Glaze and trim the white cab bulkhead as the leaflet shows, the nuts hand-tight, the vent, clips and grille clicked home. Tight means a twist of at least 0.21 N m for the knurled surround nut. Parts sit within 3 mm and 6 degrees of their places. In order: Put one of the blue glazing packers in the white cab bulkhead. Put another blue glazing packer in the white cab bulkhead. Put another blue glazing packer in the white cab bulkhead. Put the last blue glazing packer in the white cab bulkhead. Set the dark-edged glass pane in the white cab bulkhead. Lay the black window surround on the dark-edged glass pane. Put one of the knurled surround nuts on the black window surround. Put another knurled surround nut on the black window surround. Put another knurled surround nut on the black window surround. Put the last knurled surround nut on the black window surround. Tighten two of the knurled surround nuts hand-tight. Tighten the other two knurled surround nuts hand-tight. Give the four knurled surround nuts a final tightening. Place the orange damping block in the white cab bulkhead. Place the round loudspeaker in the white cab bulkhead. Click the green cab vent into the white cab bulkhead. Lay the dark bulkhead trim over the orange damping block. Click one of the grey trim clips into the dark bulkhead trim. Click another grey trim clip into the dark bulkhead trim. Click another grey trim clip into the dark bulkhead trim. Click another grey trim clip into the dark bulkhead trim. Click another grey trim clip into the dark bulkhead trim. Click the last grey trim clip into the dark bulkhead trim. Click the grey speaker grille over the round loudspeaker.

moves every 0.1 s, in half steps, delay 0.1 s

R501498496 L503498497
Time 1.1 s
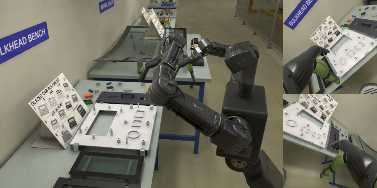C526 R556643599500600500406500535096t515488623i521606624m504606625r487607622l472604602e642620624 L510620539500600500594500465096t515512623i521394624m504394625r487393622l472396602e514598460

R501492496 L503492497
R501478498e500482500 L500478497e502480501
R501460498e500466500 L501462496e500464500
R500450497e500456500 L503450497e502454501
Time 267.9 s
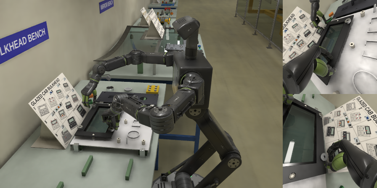C526 R415690611500600500438500421033t515522625i523570625m506570625r490540566l479539559e486636680 L455690549500600500567500425033t515478625i524430625m506430625r491460566l479461559e514633469

R553502475t506505500 L472496452t493496499
R549500498t509509500 L492496448t491492499
R534498524t503504499 L518498460t492490498
R509498545t500501500 L543498487t498498500e531490482
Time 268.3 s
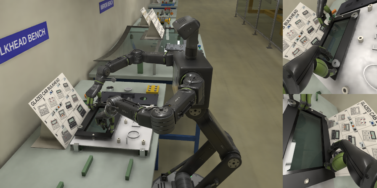C526 R424691607500600500438500421034t515522625i523571625m506571625r490540566l479539559e488635683 L450690540500600500567500426035t516479624i524429625m506429626r491460566l479461559e517633467

R487496552t499499500 L553498512
R464498545 L551500536t501501501
R454502532m499491498e487502478 L538502548t501501500i500513499
R457500508m500492498 L517502551i500512499m501508498
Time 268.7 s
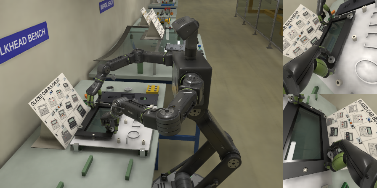C526 R421690614500600499439499421039t515523624i525577626m507577626r490540566l479539559e490636687 L457690541499600500567501426041t514477624i524421626m505422627r491460566l479461559e521632465

R469496478i499492499m500498500 L486498541i500503500m501508497
R492500457i500498500m500501500 L462500517i500499500m500502499
R515500452 L453502494i500497500m500499500
R538498464i500501500m500501500 L459500470
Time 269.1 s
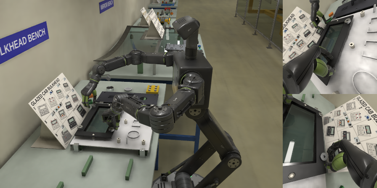C526 R415691612500600500438500421033t515522624i523570625m506570625r490540566l479539559e486636680 L455690549500600500567500425032t515478624i524431625m507430625r491460566l479461559e514632469

R555498476 L471498454
R550498500t509508500 L490498447t488492499
R532498527t503504499e521490540 L517496459t491489499
R508498546t500501500 L543496484t498497500
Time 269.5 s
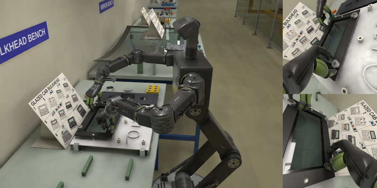C526 R424691607500600500438500421034t515522625i523571625m506572625r490540566l479539559e488635683 L450691541500600500567500426036t516480624i524429625m506429625r491460566l479461559e516633468

R488496551 L553494512t501500500
R467498545 L551498536t502502500e504496498
R455502530i500499500m499490498 L542500552i501513499e481492510
R456500505i498493499m499492498 L522500561i500515499m501502500e465500520
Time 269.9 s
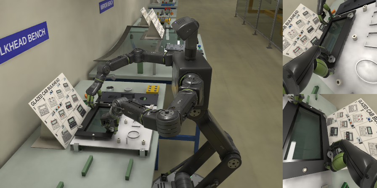C526 R421690614500600499439500421039t515523624i525577626m507577626r490540566l479539559e490635687 L456690539498600500568501427040t514477624i523418626m504427625r491460566l479461559e522633465

R473500477m500498500 L489498546i500506500m502507499e457508526
R494498455i500499500m500501501 L459496517i500499500e459498526
R516506451 L448502490e476502516
R536500465m500501500 L459498468e493500505
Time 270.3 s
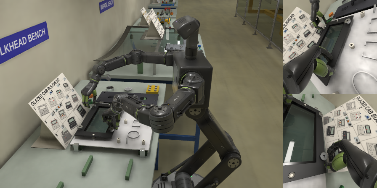C526 R415691612500600500438500421033t515522625i523571625m506570625r490540566l478539559e486636680 L455690549500600499567499425033t515478624i524431625m506429625r491460566l479461559e514632469

R552502479 L474498451m500499500
R550502503t506507500 L494498445t487496500
R532502525t504503500 L518496458
R508500543 L543500484t498498500
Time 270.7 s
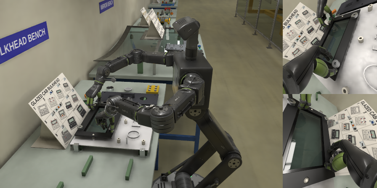C526 R424691608500600500438500421034t514522625i524571625m506571625r490540566l478539559e488635683 L450690541500600500567500426036t517480624i524429625m507428625r491460566l479461559e516632468

R488498551t500499500i500499500 L553498509
R467500545 L551502536
R454500529e488504477 L542504555i501509499m500501500
R458500503e480502462 L516504556i500509499
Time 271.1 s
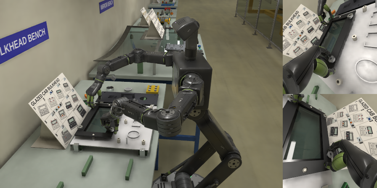C526 R421691614500600500439500421037t516523625i525575626m507575626r490540566l478539559e490636687 L457690540499600500567501426040t515478624i524422626m505423626r491460566l479461559e522632464

R468500475e478498458 L480502541i500502500
R492500457 L457502516
R516498453 L451496492
R538498464 L461496469i500499500
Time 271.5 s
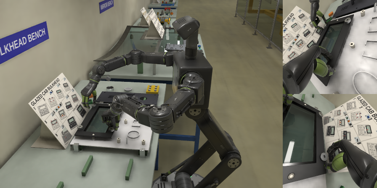C526 R415691611500600500438500421036t514520625i524571625m506571625r490540566l478539559e486635679 L454691549500600500567499425034t515478624i523430625m506429625r491460566l478461559e514633469

R548498481t504504500 L475500455
R523498507t506507500 L504498471t491493499
R491498532t502503500 L534500500t496494499
R487498531 L532498509
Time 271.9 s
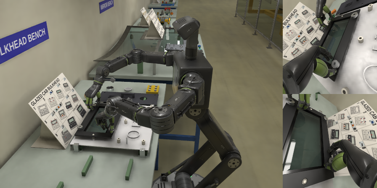C526 R421691608500600500438500421034t515522625i524571625m506571625r490540566l478539559e487635682 L450691543500600500567500425036t516479625i523429625m506429625r491460566l479461559e516633468

Rt498500500
hold
Lt501500500
L502498501
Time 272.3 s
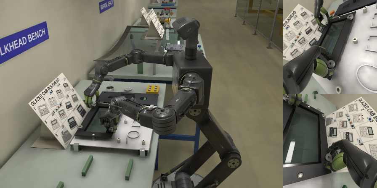C526 R419691611500600500438500421033t515523625i524571625m506571625r490540566l478539559e488635683 L454691544500600500567500425034t514478624i523429625m506429625r491460566l478461559e517633467

hold
L500498503
hold
hold
L502498501
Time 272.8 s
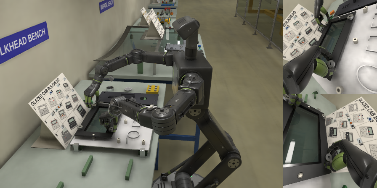C526 R419691611500600500438500421033t515523625i524571625m506571625r490540566l478539559e488635683 L454691544500600500566500425034t515477624i523429625m506429625r491460566l478461559e517633467

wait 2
Rt500495500i500505500m500505500 Lt500505500i500495500m500495500
R502494501 L502494501
R502486501 L502486501
R504474501 L502478501500498500500
R518466500 L502482501500490500500
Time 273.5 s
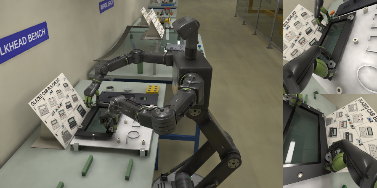C526 R419690611500600500438500421042t515518625i524576625m506576625r490540566l478539559e488635683 L454690544500600500566500425043t515482624i523424625m506424625r491460566l479461559e517633467

R532462496500498500500 L503492503500482500500
R535472496500488500500e508484515 L503498503500478500500
R530484496499476502500 L503498500499478502500e497496503
R525494498500468500500e502510501 L503496500499478502500
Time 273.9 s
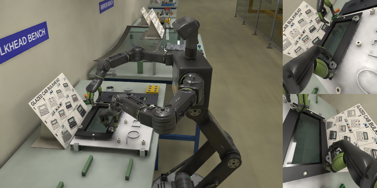C526 R425683610500600500441500419043t515518625i524576625m506576625r490540566l478539559e489631686 L453688544500600500575500434043t515482624i523424625m506424625r491460566l479461559e517632467

R524494497500466500500e498520496 L500496503500478500500
R528506498500464497500e498520496 L503502503500478500500
R528496498500464500500 L502496501499478502500
R534498497500464500500 L504498501500474500500
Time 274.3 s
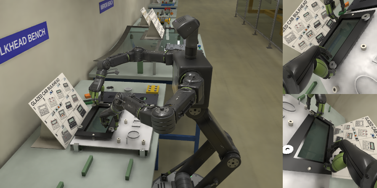C526 R430683610500600500464500407043t515518625i524576625m506576625r490540566l478539559e490633686 L453688544500600500585500447043t515482624i523424625m506424625r491460566l479461559e517632467

R537496497500464500500 L504496501500468500500e488498508
R539500497500466500500 L503498500500466500500
R539498494500466500500 L502498501500466500500
R541500495498466499500 L502500501500466500500
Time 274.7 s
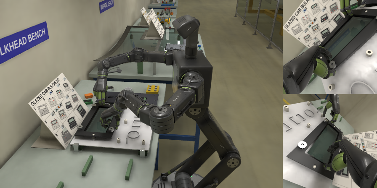C526 R437682609499600500490500400043t515518625i524576625m506576625r490540566l478539559e490634687 L454687544500600500595500468043t515482624i523424625m506424625r491460566l479461559e515632469

R541498495498464499500 L502498501499464502500
R541498495501464498500 L502498501499464502500e472498521
R541498495501466498500 L502498501500466500500
R541498495500466500500e495498493 L503498500498466499500
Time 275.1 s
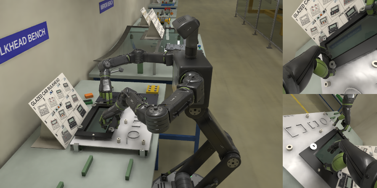C526 R446683608500600500517500401043t515518625i524576625m506576625r490540566l478539559e489637686 L454688544499600500600501494043t515482624i523424625m506424625r491460566l479461559e510633472

R541496495500464500500 L503498503498466499500
R538498496500464500500 L502500501500466500500
R538498496500464500500 L503500500500466500500
R532500496500466500500 L503500500500466500500
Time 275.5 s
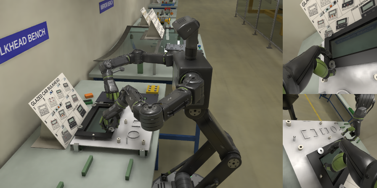C526 R454683606500600500543500410043t515518625i524576625m506576625r490540566l478539559e488637684 L454688544500600500598500520043t515482624i523424625m506424625r491460566l479461559e505634476

R527504497500466500500 L502498501500466500500
R527516497501472498500 L502498501497466500500
R530526496501482498500 L502502501497468500500
R523532498500490500500 L502508501500480500500e486502517
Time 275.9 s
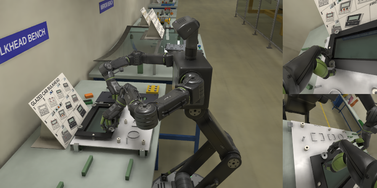C526 R460684605500600500564500423043t515518625i524576625m506576625r490540566l478539559e487639681 L454688543500600500589500545043t515482624i523424625m506424625r491460566l479461559e499636482

R513532500 L503514500
R506520500
R503506500 L503504500
hold
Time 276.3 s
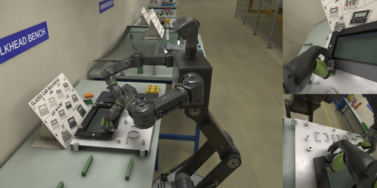C526 R463691605500600500567500426043t515518625i524576625m506576625r490540566l478539559e488642681 L454691543500600500585500553043t515482624i523424625m506424625r491460566l479461559e498637484

L502498501
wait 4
R500498500
hold
hold
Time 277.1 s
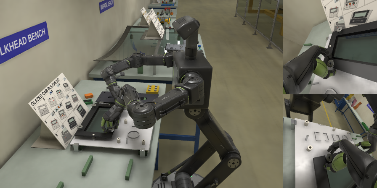C526 R463691605500600500567500426043t515518625i524576625m506576625r490540566l478539559e487642681 L454691543500600500585500553043t515482624i523424625m506424625r491460566l478461559e498637484

R503498500
hold
Rt500507500i500495500m500495500 Lt500494500i500504500m500505500
hold
Rt500507500i500495500m500495500 Li500504500m500505500
Rt500506500i500495500m500495500 Lt500496500i500504500m500505500
Rt500505500i500495500m500495500 Lt500497500i500504500m500505500
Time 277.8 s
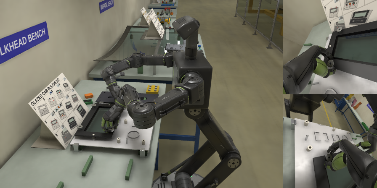C526 R463691605500600500567500426032t515524625i524571625m506571625r490540566l478539559e487642681 L454691543500600500585500553034t515477624i523428625m506429625r491460566l478461559e498637484

Rt500505500i500495500m500495500 Lt500497500i500504500m500505500
Rt500500499i500495500m500495500 Lt500497500i500504500m500505500
Ri500495500m500495500 Lt500496500i500504500m500505500
Ri500497500m500498500 Lt500501500i500504500m500501499
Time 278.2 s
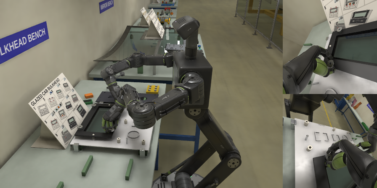C526 R463691605500600500567500426022t515528625i524565626m506565625r490540566l478539559e487642681 L454691543500600500585500553026t515474624i523433625m506434626r491460566l479461559e498637484

Rt501514497i499495498m500496498r500500498 Li500504500m500500499
Rt503528491i498490496m499491495r500500497l501500497 Li500505500
Rt504536486i498485494m499486493r500500497 Lt500486497i499504499m500507498r499500499l500500499
Rr500500497 Lt501476493i499509497m499512496r500500497l500500497
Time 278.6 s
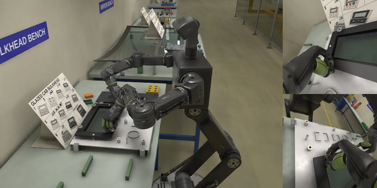C526 R463691605500600500567500426018t516530624i524563625m506563625r490540564l479539558e487642681 L453691543500600500585500553024t516475624i524437626m507434625r491460566l479461559e498637484

Rt502531487m500486494r500500497l501500498 Lt502475492i499509496m499513495r500500497l501500497
Rt502528489i497487496m500487495r500500497l500500498 Li499510496m499514495r500500497
Rt501524491i497490497m500489496r500500497l500500498 Lr500500497l501499498
Rt501528489i497488496m500487495r500500497l500500498 L503498497l500500498
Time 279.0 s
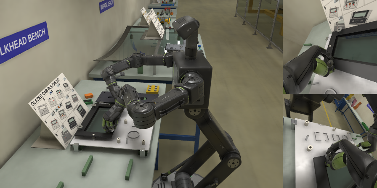C526 R463691605500600500567500426018t516530624i525563625m506564625r490540561l479539555e487642681 L454691544500600500585500553020t516472624i524438625m506435625r490460562l479460556e498637484

Rt502531487i497486495m500485493l500501498 Lr500500497l500500498
Rt502533486i497485495m500484493r500501498l500501498 Lt502475492i498510497m500514494l500500498
Lt502472490i497512496m500516493r500499497l500499498
Rl500501499 Lt502469488i497513495m499517492l500499498
Rt501533486i497485494r499501499 Lt502468487i497514495m499518492l500499498
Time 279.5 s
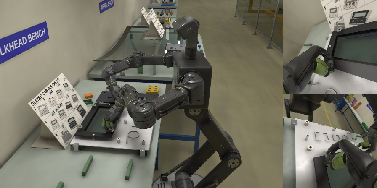C526 R463691605500600500567500426019t517529624i524563625m506564625r491541558l479540552e488642681 L454691544500600500585500553020t516471624i524438625m507436625r490460559l479460553e498637484

Lr499499499
R503498497500502500500 L504498498500502500500l500499499
R503498497500512500500r500501499l500501499 L504498498500510500500
R503498497500522500500 L504498498500520500500r500499499
